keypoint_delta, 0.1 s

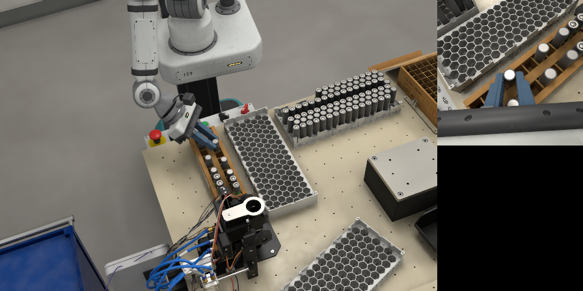R -120 1080 940, 68 71 -20, -28 0 -96, 17. Camera 1144, -7 76 65, 100 9 0

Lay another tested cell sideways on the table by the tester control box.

R499496500496500484505501516
